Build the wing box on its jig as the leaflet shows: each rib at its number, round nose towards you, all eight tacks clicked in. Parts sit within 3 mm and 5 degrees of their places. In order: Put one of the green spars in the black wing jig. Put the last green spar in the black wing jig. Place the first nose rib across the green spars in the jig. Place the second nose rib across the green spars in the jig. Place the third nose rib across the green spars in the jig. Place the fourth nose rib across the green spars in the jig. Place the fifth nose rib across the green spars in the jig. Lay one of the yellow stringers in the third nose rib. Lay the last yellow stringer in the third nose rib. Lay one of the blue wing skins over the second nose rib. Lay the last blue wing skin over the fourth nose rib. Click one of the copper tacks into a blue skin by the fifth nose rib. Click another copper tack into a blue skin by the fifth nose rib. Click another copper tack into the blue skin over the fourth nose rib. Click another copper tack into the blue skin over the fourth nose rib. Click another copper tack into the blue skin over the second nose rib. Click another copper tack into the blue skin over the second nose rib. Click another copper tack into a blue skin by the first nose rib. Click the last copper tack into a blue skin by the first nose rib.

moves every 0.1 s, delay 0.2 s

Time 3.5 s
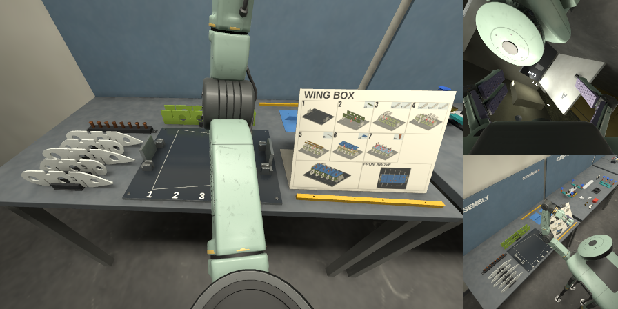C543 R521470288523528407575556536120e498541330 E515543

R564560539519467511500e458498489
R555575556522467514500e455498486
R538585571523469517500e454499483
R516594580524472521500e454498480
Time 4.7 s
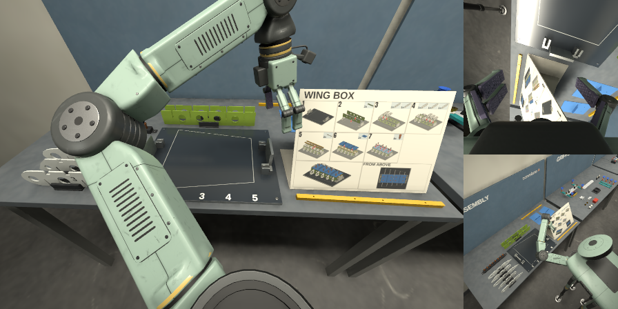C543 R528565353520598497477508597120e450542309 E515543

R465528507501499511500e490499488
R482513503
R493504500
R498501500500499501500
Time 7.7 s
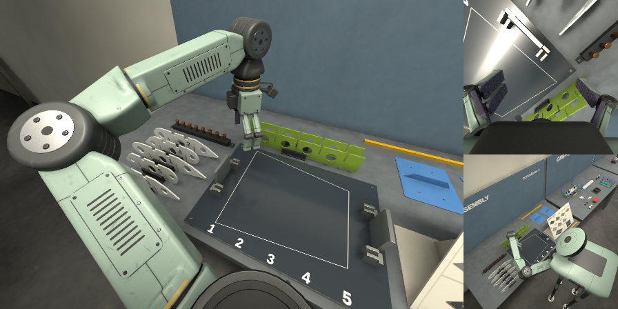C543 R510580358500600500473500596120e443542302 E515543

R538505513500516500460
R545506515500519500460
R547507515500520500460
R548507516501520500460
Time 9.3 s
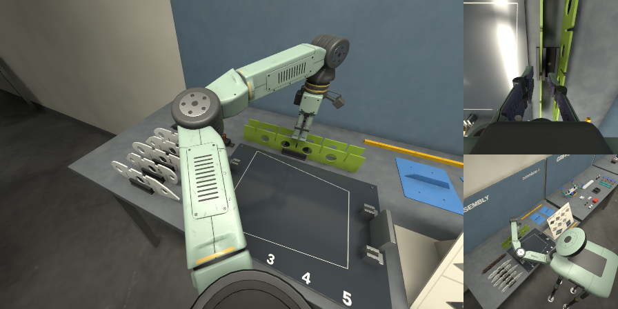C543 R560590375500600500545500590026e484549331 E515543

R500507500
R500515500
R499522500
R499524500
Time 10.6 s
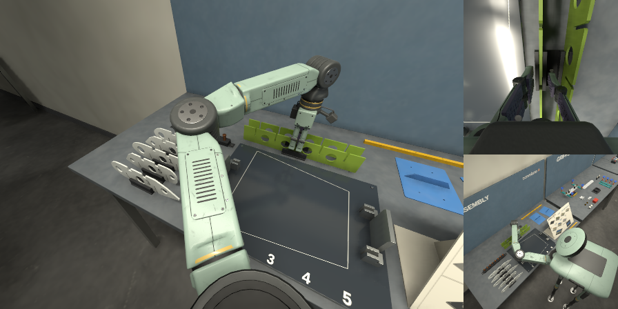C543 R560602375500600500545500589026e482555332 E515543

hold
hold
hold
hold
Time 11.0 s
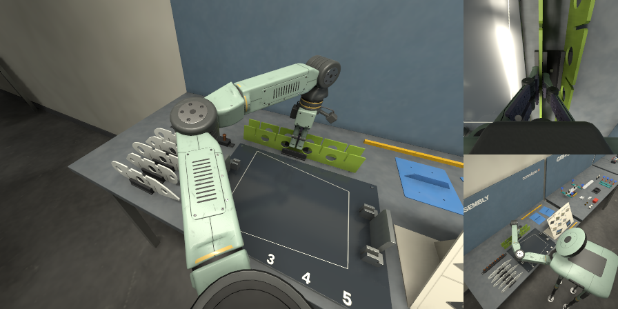C543 R560602375500600500545500589004e482555332 E515543

hold
hold
R500498500
R500491500
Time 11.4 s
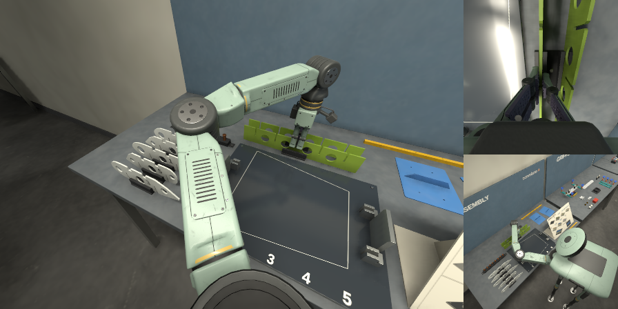C543 R560602375500600500545500589004e482555332 E515543

R501480500
R501468499
R500461498
R497460495
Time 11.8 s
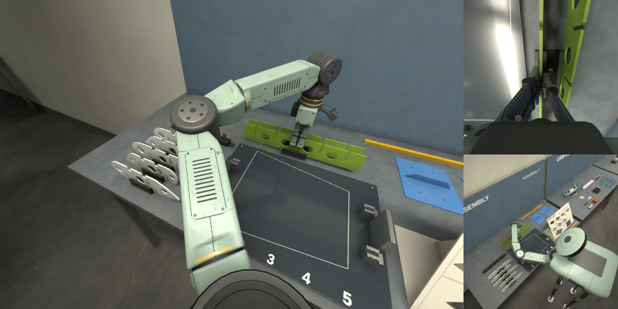C543 R560599375500600500545500589004e482553332 E515543

R495463487
R489476472
R484489458
R480497450
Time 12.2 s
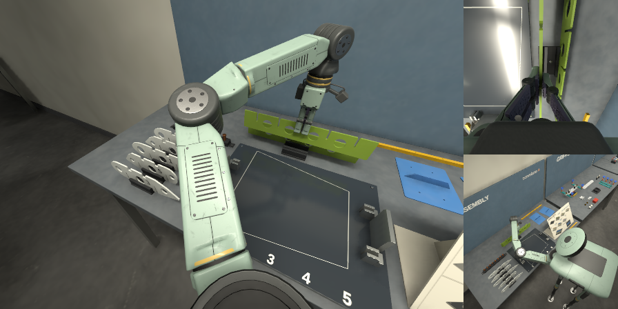C543 R559583373500600500545500589004e483546329 E515543

R479499447
R480500447
R481500447
R480499447
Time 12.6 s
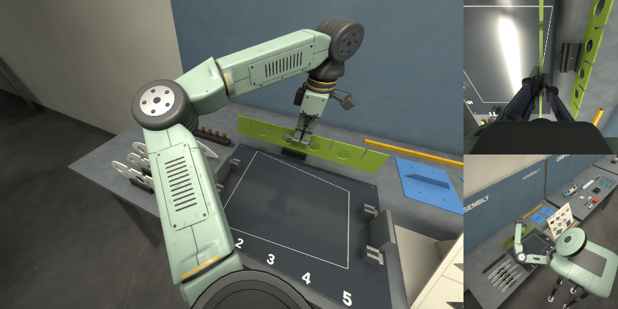C543 R552580353500600501545499589004e470543323 E515543

R480499447
R479500446
R480501446
R482503451
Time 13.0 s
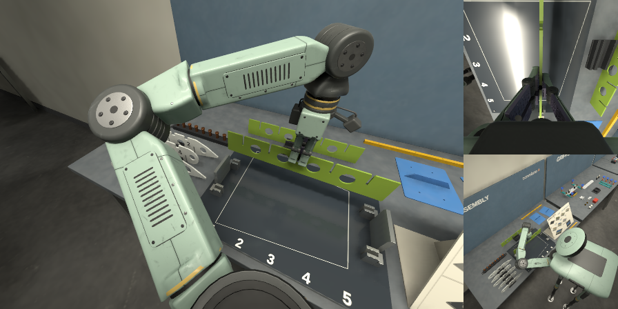C543 R543580332500600501545499589004e457542315 E515543

R484507458
R490517473
R496524488
R499522497
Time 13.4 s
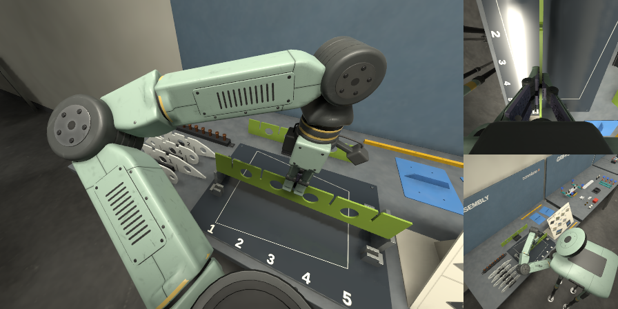C543 R536582311500600501545499589004e448543308 E515543

R500516499e496504499
R500507499e498501499
R500502500e499500499
hold
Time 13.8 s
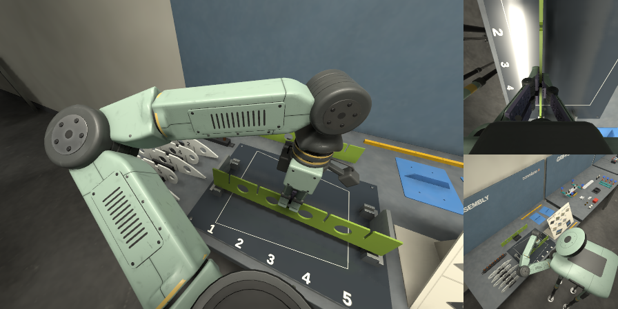C543 R535591308500600500545500589004e446546308 E515543

hold
R500504500
R500510501500499500500
R500514501
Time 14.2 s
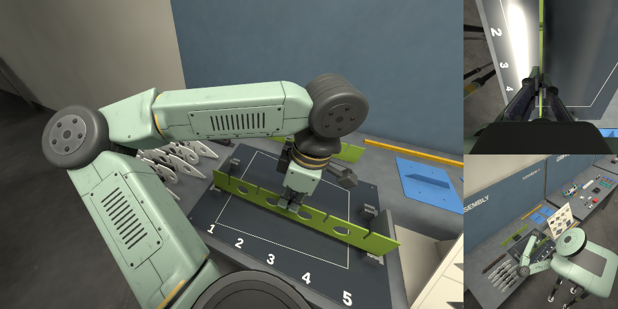C543 R535591308500600500545500589004e446546307 E515543

R500514500
R501513499
R500510500
R499506500
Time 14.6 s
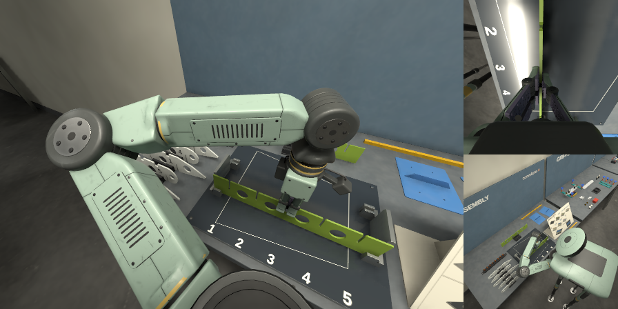C543 R535597308500600500545500589004e445548308 E515543

hold
R500500500
hold
R500501500500500501520
hold
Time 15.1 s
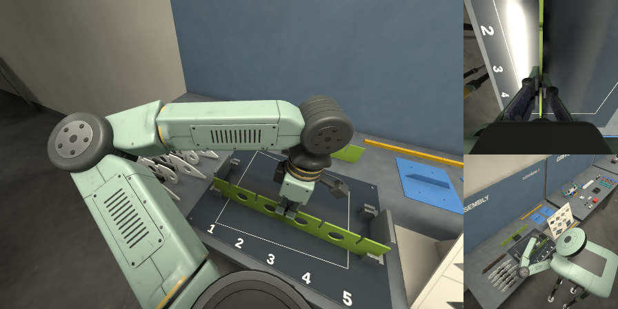C543 R535599308501600500545500589004e445549308 E515543

hold
hold
hold
hold
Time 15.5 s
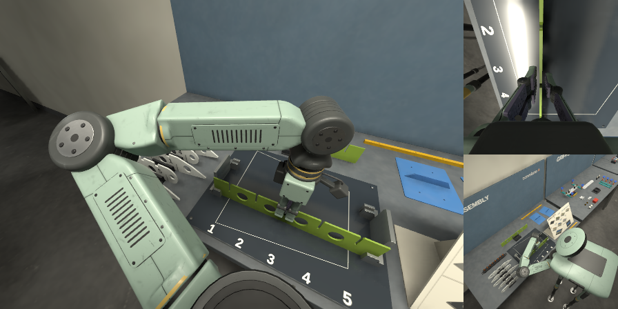C543 R535600308500600500545500589019e445549309 E515543

R500498500
R500490500
R501481502
R504473508
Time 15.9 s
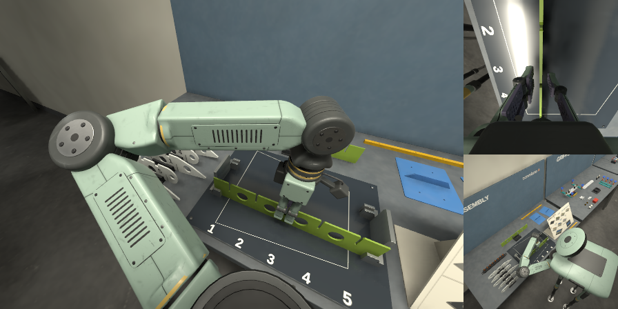C543 R535599308500600500545500589026e445549309 E515543

R507470518
R513479533
R518491546
R521499553
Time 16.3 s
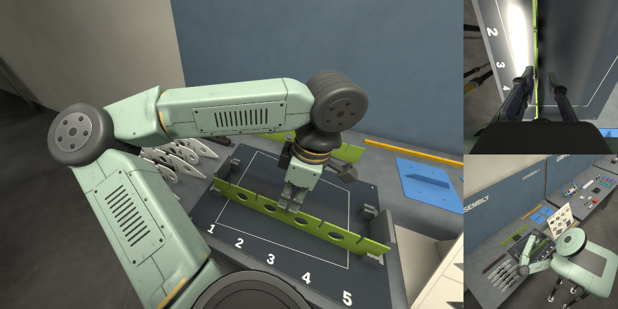C543 R536589312500600500545500589026e448545309 E515543

R521501553
R521501553
R521501553
R521501554
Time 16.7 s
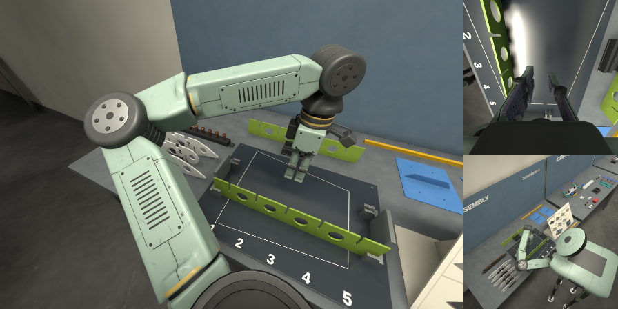C543 R544587332500600499545501589026e458545317 E515543

R521501553
R521501554
R521501552
R521501552
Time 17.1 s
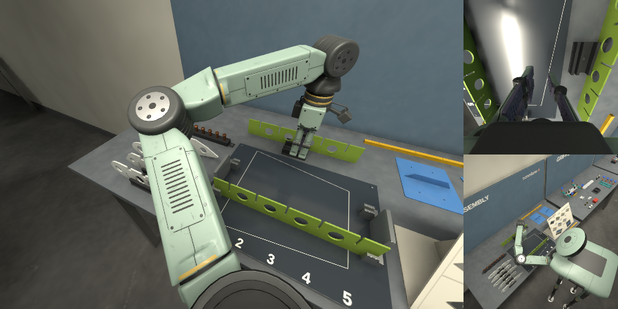C543 R553587354499600499545502589026e471546325 E515543

R519502549
R517503544502500499500
R514505536
R509506524
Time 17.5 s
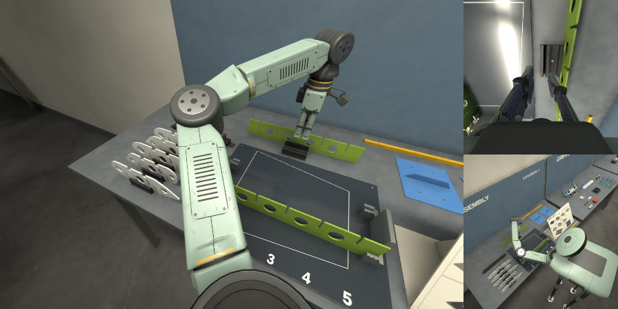C543 R561587375499600499545502589026e486548331 E515543

R505507514
R502505507
hold
hold
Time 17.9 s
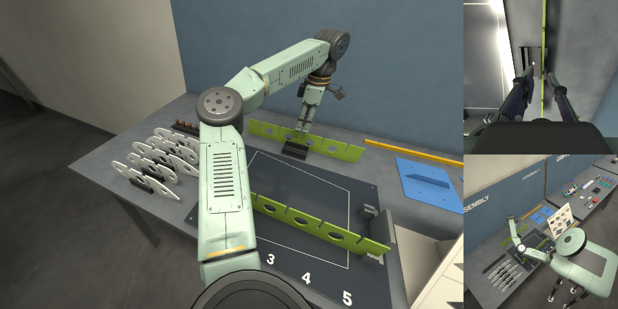C543 R565589386500600499545501589026e495550333 E515543

hold
R500508500
R500517500
R500523500
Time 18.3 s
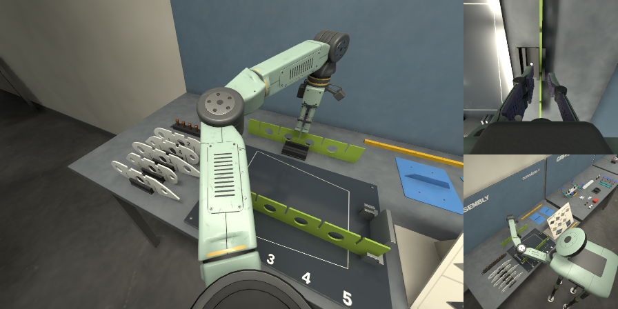C543 R566590386500600500545500589026e496550333 E515543

R501524500
R500520499
R500515499
R500507500
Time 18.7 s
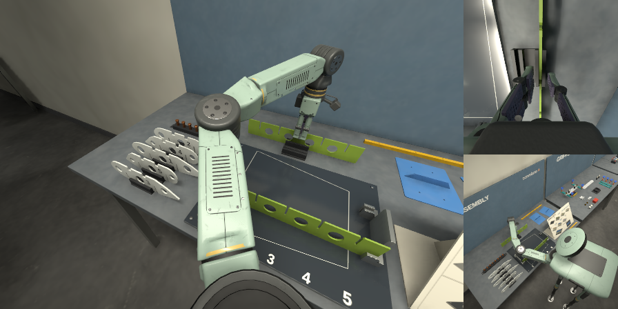C543 R566599386500600500545500589026e494554334 E515543

hold
R500500500
R500500500500500500474
hold
hold
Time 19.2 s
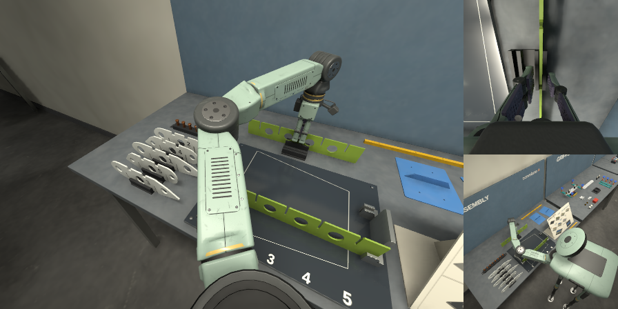C543 R566602386500600500545500589026e493556335 E515543

hold
hold
hold
hold
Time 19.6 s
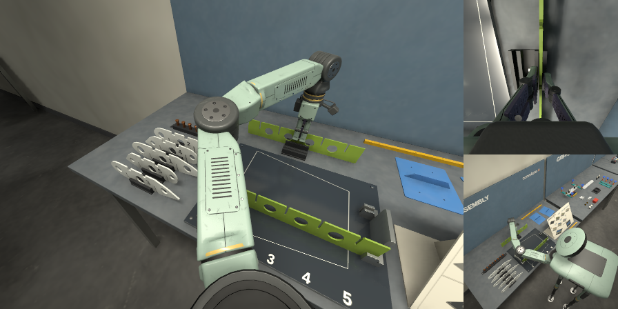C543 R566602386500600500545500589006e493556335 E515543

hold
R500498500
R500492500
R500482499
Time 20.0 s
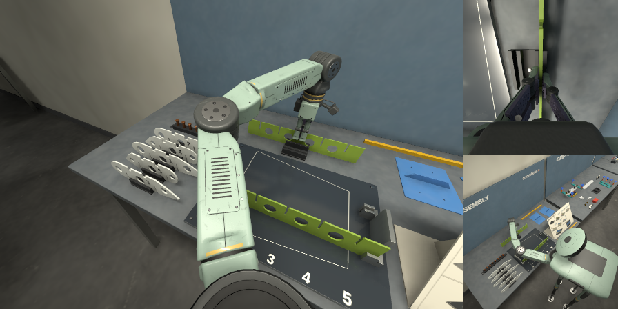C543 R566602386500600500545500589004e493556335 E515543

R498472495
R496468488
R491476474
R487488460
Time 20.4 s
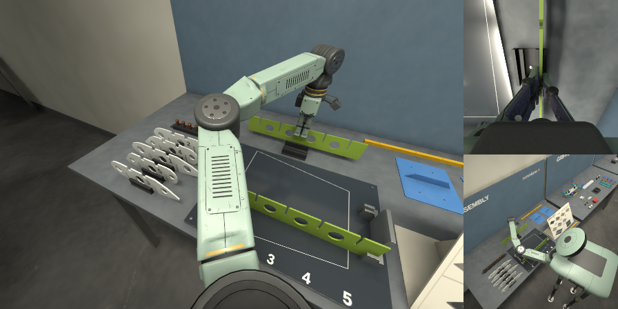C543 R566596385500600500545500589004e493553334 E515543

R483496452
R483498450
R483499449
R483500448
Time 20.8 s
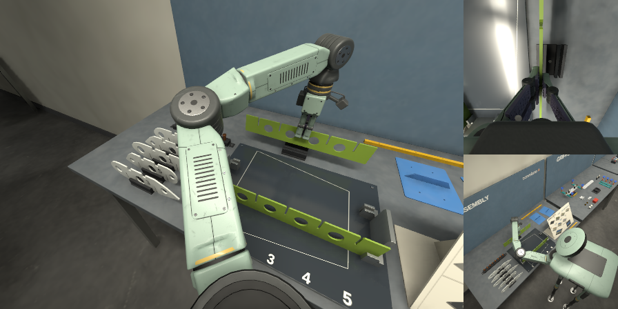C543 R561590371500600501545499590004e482548330 E515543

R483499451
R484500453
R487500460
R489501467
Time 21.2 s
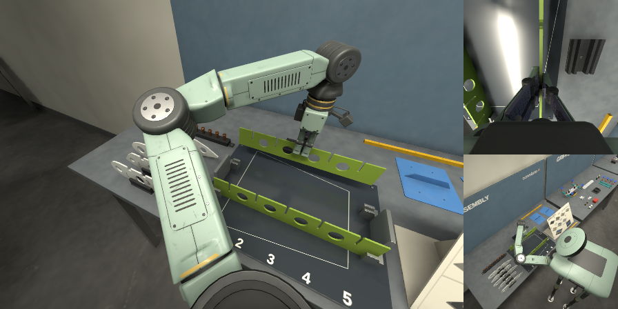C543 R554589350500600501545499590004e468547324 E515543

R493503479
R496504486
R498502494
hold
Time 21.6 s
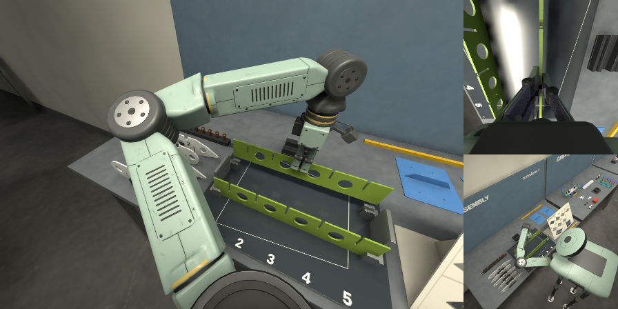C543 R549590336500600501545499590004e461546320 E515543

hold
hold
R501507500
R501514500
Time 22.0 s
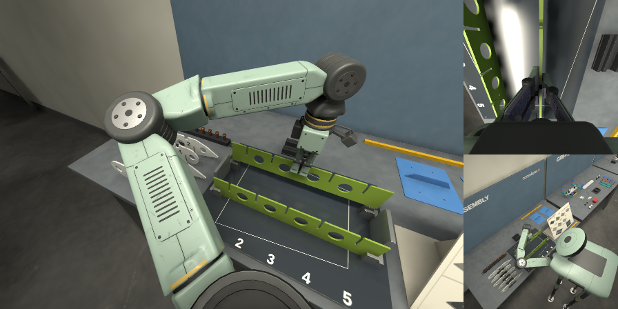C543 R548591335500600500545500589004e461546320 E515543

R500518500
R500517500
R500515500
R500512500
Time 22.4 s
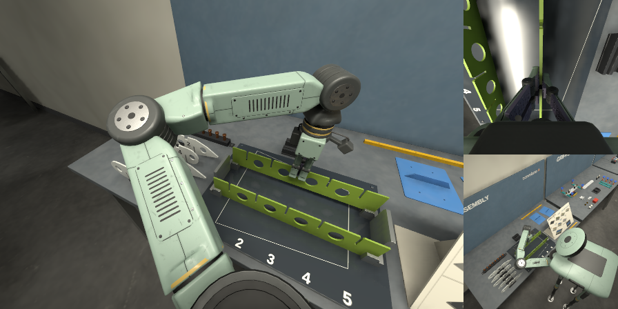C543 R548597335500600500545500589004e460549320 E515543

R500507500
hold
hold
R500502500499500500520
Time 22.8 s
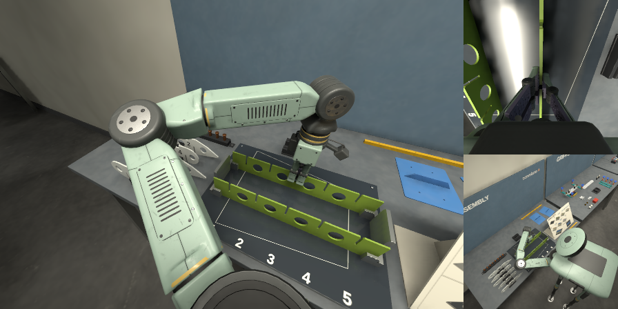C543 R549601335500600500545499589004e460551321 E515543

hold
hold
hold
hold
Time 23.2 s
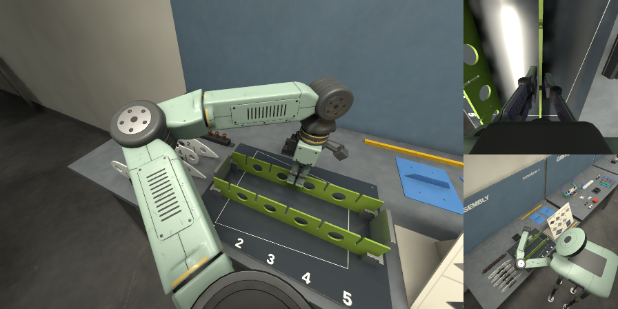C543 R549602335500600499545500589017e460551321 E515543

hold
R500494500
R500485500
R496474501
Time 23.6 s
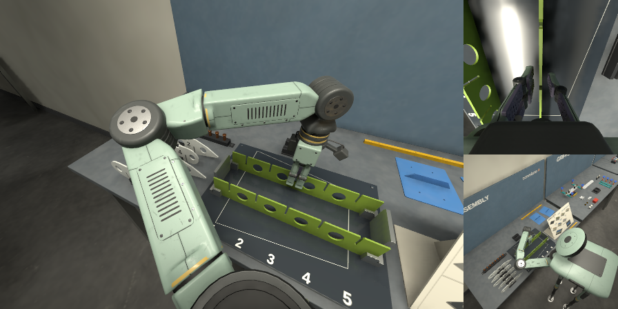C543 R549601335500600499545500589026e460551321 E515543

R490465502
R476469506
R459482510
R447495513500500501497
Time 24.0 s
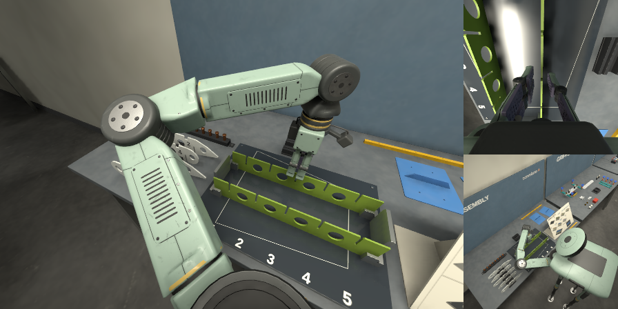C543 R546590336501600500545500589026e459547319 E515543

R442500514e461512472
R443501513e463503465
R442501514e467497461
R444501514e472499464
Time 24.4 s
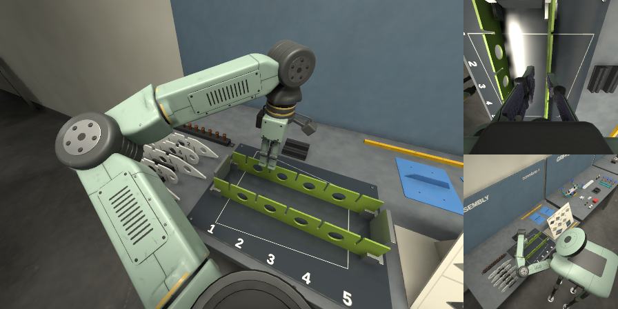C543 R524587341500600500545500589023e446551310 E515543

R443500514e476495463
R444500513500500500500e480497466
R443500513e482504471
R444501514e486501473
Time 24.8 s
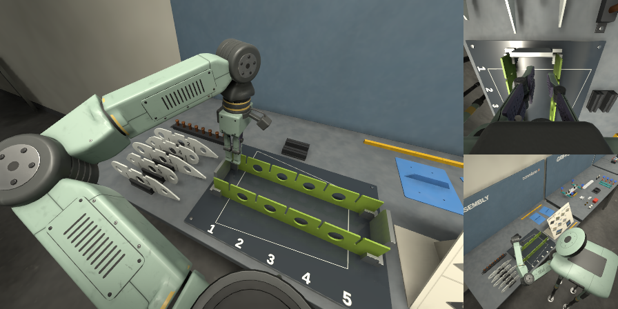C543 R500588347500600500545500589023e433550294 E515543

R445501514e490494474
R443500514e492497478
R443500514
R444501514
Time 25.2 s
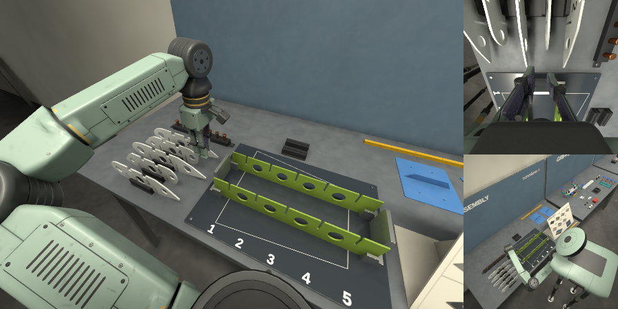C543 R477588352501600500545500589023e427550282 E515543

R446501513
R450501512e499493491
R457503511e501489492
R468504508
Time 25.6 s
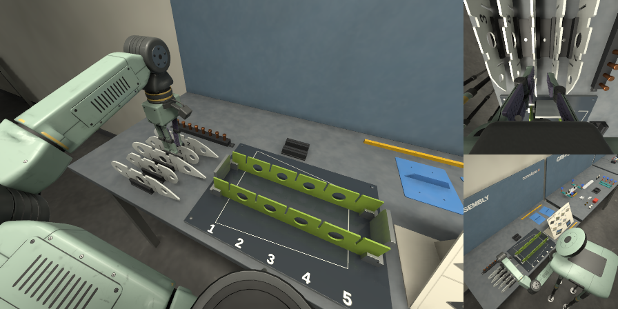C543 R453588358501600499545500589023e424552277 E515543

R481507506
R491506503
hold
hold
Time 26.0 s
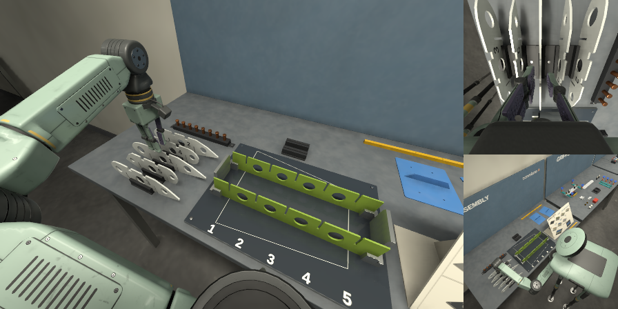C543 R442590361500600500545500589023e424551275 E515543

hold
hold
R500507500
R500514500
